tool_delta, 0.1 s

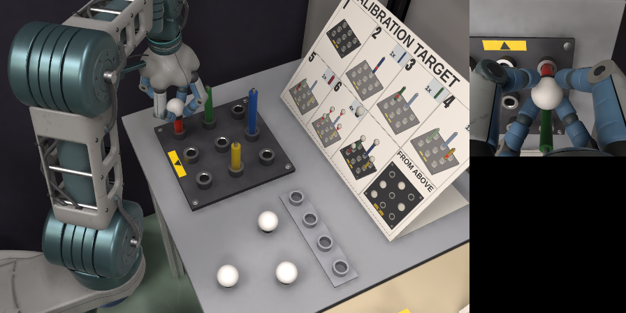R -123 721 677, 1 100 0, 34 -1 94, 29, tips 0 -25 156, 24 0 156, 0 24 157, -24 0 156. Base. Camera 823, 0 80 61, 100 1 0

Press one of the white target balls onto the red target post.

R500500499500500500486t500527485i459500471m500457469r541500470 B500500500
